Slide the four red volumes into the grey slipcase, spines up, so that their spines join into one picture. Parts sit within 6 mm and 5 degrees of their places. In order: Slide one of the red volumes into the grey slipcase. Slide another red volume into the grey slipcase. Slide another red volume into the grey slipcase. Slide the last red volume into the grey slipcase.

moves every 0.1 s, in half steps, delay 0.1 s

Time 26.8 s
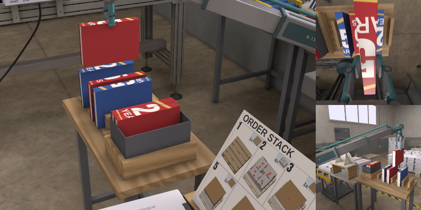C530 R455637646497600499456500590034e481588645

R572494362497500503500
R574494363
R573494365497500503500
R573494365
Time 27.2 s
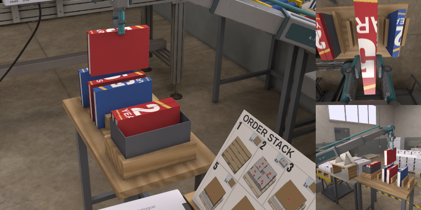C530 R465637628496600498456500590034e489588631

R573494365499500504500
R574494363499498504500
R574494363
R573494365497500503500
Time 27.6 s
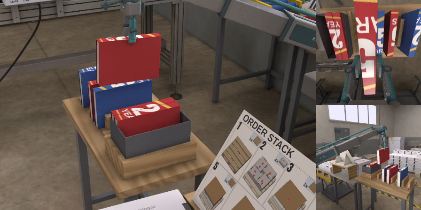C530 R476637607494600498456500590034e501589613

R571494364497500503500
R571494364497500503500
R572494362497500503500
R573494365497500503500
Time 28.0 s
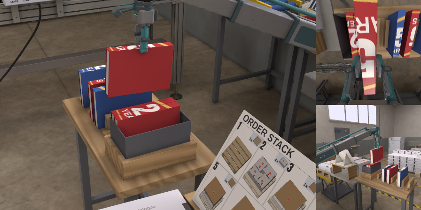C530 R487637586493600497456500590034e513589595

R569496374
R562502389
R545514420
R528524449500500502500
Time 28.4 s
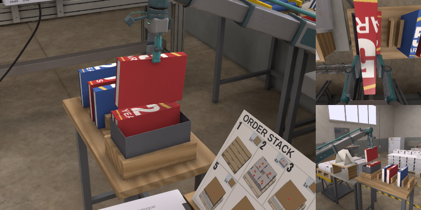C530 R497638567491600496456500590034e523590578

R513520476
R506510491
hold
hold
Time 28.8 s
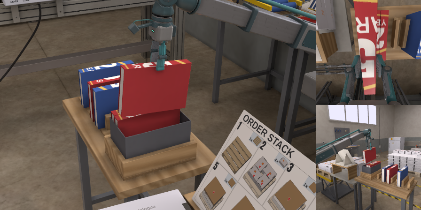C530 R499642562491599496456500590034e527594572

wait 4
R504492501
hold
hold
R501510504500498502500
R499528506
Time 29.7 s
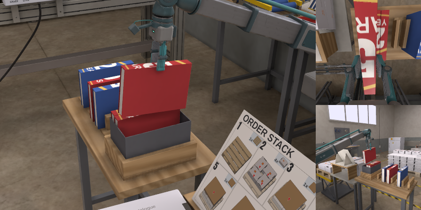C530 R499642562491599496456500590034e527594572

R498544508
R498550508500500500500
R499548506501500496500
R497548503501500494500
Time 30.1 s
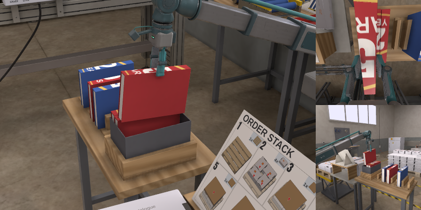C530 R499648563490599496456500590034e527599573

R490554498505500489500
R483562492507500487500
R481580492507500487500
R487598493
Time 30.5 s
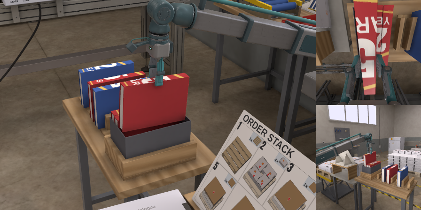C530 R498657563495600498456500590034e523607572

R493608496
R496610499
R500598500
R502584500502500498509
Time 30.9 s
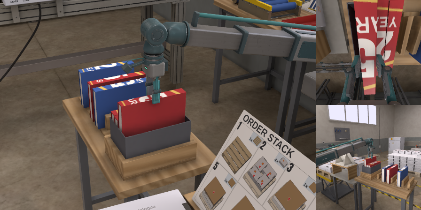C530 R496674562499600500456500590034e520622570

R502558500
R502536500
R500520500500500500500
hold
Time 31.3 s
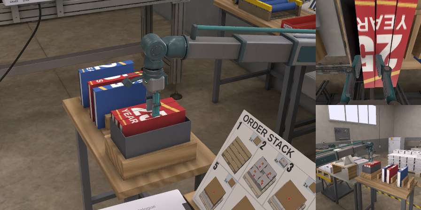C530 R496685562499600501456499590033e519632570

hold
hold
hold
hold
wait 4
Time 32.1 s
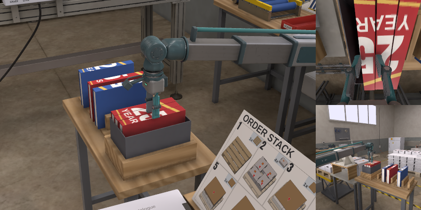C530 R496686562499600500456499590033e520633570

R498500500
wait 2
R500482502500500500515
R497464505
R488448528
